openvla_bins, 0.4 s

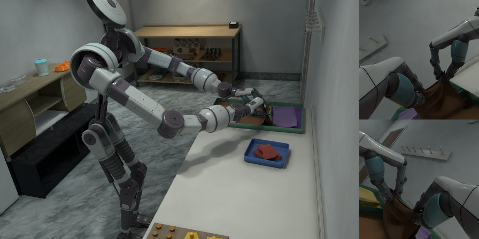R 524 -50 2022, 66 43 62, 56 -83 -2, 2, tips 22 44 155, 30 66 156, 6 66 155. L 512 -94 2110, 70 71 5, -60 54 59, 1, tips 22 -44 155, 31 -65 156, 6 -66 156. Base. Camera 1024, -7 -89 -45

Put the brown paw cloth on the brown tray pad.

111 130 138 129 142 134 0 128 128 128 128 128 128 128 128 128 118 129 136 129 144 136 0 128 128 128 128 128 128 128 128 128 128 128 128
